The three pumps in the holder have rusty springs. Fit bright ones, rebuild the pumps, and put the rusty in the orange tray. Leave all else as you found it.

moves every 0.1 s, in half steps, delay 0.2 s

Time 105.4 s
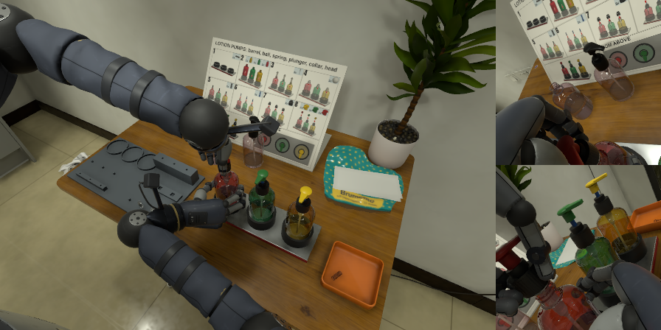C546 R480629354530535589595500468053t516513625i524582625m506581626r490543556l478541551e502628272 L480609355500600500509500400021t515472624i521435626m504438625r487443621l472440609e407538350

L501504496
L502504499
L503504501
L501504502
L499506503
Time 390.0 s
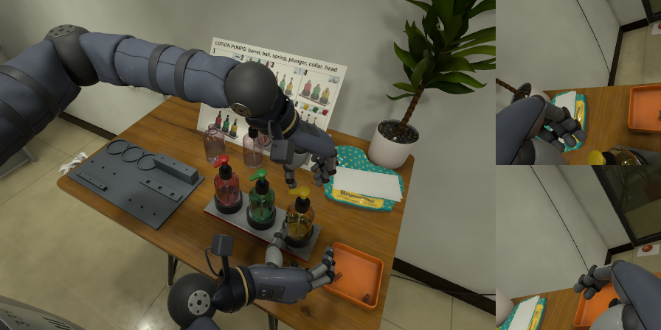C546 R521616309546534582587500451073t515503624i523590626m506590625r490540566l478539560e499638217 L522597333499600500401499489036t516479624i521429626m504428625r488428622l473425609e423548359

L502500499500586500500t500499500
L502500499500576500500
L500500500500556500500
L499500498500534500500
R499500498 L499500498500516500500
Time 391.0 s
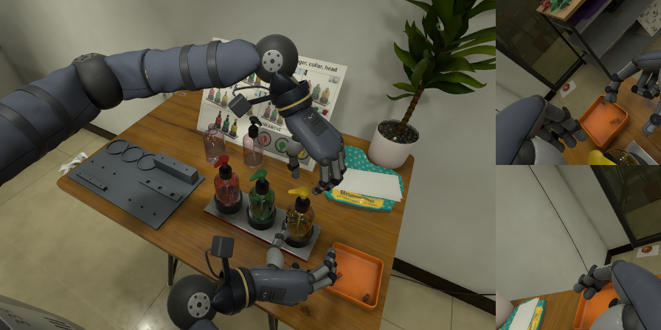C546 R521616309546534582587500451073t515503624i523590626m506590625r490540566l478539560e499638216 L522596332500600500427500568034t515478624i521429626m504429625r488428622l473426609e429559358

L500526500500514500500e510510496
L500530500500510500500e503508498
L498530501
L500524500
L500514500500494500500
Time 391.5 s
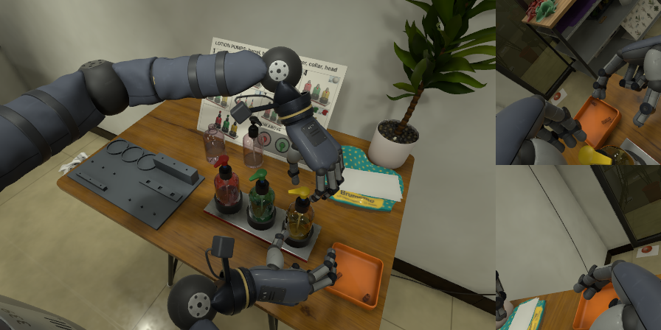C546 R521616309546534582587500451073t515503624i523590626m506590625r490540566l478539560e499639216 L522602332500600500435500576034t515478624i521429626m504429625r488428622l473426609e431562357

L500506500500462500500
L498502501501428502500
L497498499500414500500
L499498498499416498500
Re499500498 L501500497500416500500e486480504
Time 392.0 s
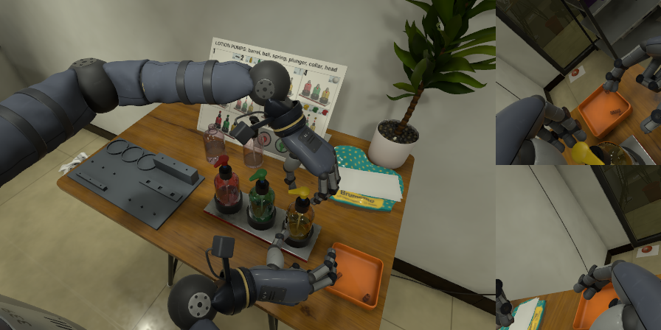C546 R521616309546534582587500451073t515503624i523590626m506590625r490540566l478539560e499639216 L522605333499600500413499549034t515478624i521429626m504429625r488428622l473426609e426562359

L502500499500414500500e503518498
L502500499500410500500
L502500499500404500500
L502498499502416499500
R502500499 L502498499502452499500
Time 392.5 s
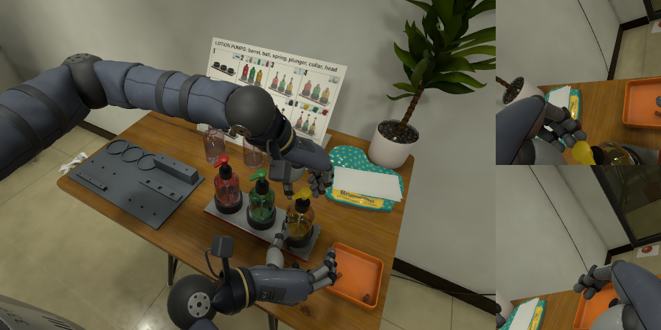C546 R521616309546534582587500451073t515503624i523590626m506590625r490540566l478539560e499638216 L522605333500600500404500471034t515478624i521429626m504429625r488428622l473426609e423560359

L500500500501488502500t500503500i500497500m500497500r500497500l500498500
L498500501499510503500
L498492501500522500500l500498500
L500478500500528500500
L497466502500530500500t500497500i500503500m500501500r500503500l500502500
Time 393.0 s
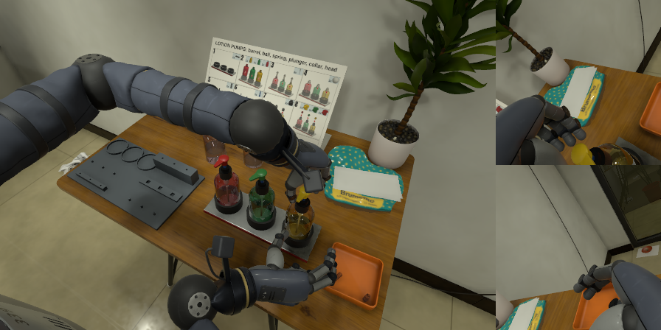C546 R521616309546534582587500451073t515503624i523590626m506590625r490540566l478539560e499638216 L522605332500600500414500449039t515480624i521427626m504426625r488425622l473424609e429560357

L486458508500532500500t501489498i500507498m500503499
L471460518500540500500t500496500i500503500m500501500
L451476528498558501500t500501500i500499500m500502500l500501500
L438488536498574501500
L431496541500580500500
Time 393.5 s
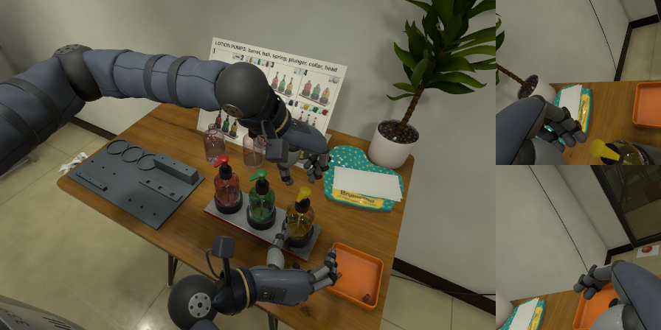C546 R521616309546534582587500451073t515503624i523590626m506590625r490540566l478539560e499638216 L518596335500600501402500480031t515475624i521431625m504427625r488428622l472426609e421557360

L435500540499576498500
L453500527497560499500
L470500516498538501500
L486502508501518502500
hold
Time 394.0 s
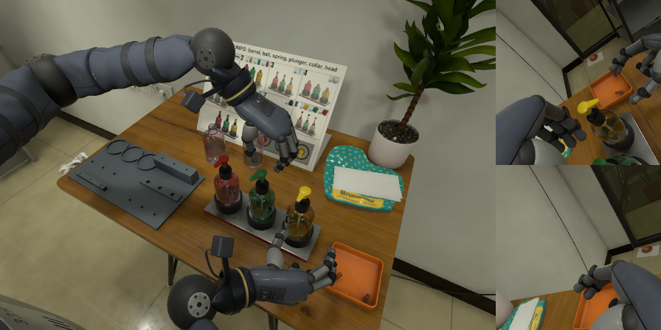C546 R521616309546534582587500451073t515503624i523590626m506590625r490540566l478539560e499638216 L503595344501600500409501542034t515478624i521429625m504429625r488428622l472426609e405561362

hold
L499500498498498501500
L500504500500490500500
L500510500500480500500
L499520498500472500500
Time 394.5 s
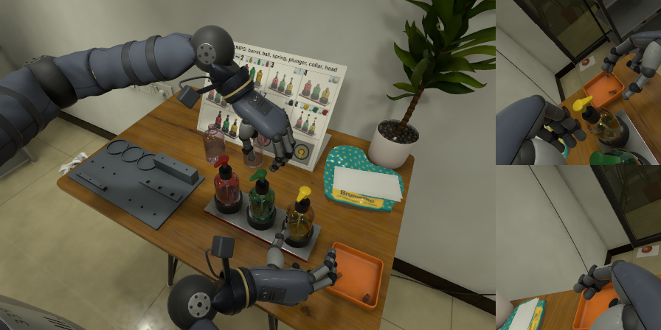C546 R521616309546534582587500451073t515503624i523590626m506590625r490540566l478539560e499638216 L502595345500600500410500545034t515478624i521429625m504429625r488428622l472426609e404562362

L499530498500470500500e484498501
L500536500500478500500
L501534502500488500500
L502526499
L500516500500494500500
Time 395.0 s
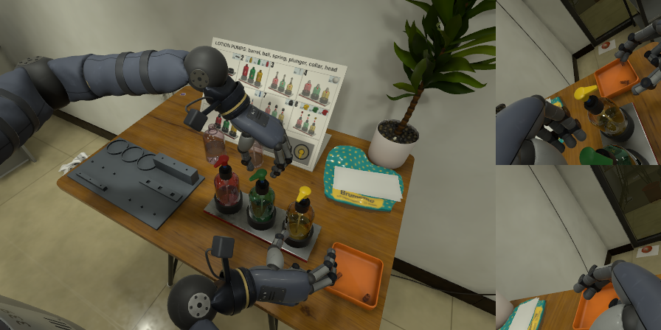C546 R521616309546534582587500451073t515503624i523590626m506590625r490540566l478539560e499639216 L502602345500600500403500524034t515478624i521429625m504429625r488428622l472426609e401563362

L500506500500468500500
L500502500500438500500
L499500498500424500500
L499498498500422500500
L502498499502422499500
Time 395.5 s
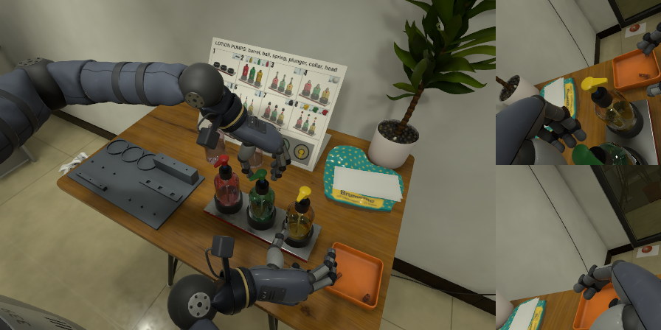C546 R521616309546534582587500451073t515503624i523590626m506590625r490540566l478539560e499639216 L502605345500600500400500493034t515478624i521429625m504429625r488428622l472426609e400563362

L502500499502428499500
L502500499500454500500
Lt500503500i500497500m500497500r500497500l500497500
L500498500501506502500
L500494500500520500500t500504500i500496500m500495500r500495500l500496500
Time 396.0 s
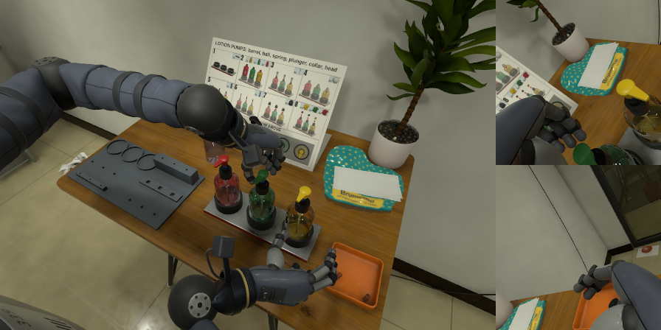C546 R521616309546534582587500451073t515503624i523590626m506590625r490540566l478539560e499639216 L502605345500600500419500441035t515478624i521429625m504429625r488428622l472426609e406563362

L500482500500526500500t500507500i500493500m500493500r500493500l500493500
L498470501500528500500
L493454500500520500500e480470503
L484444501i500499500
L464436503
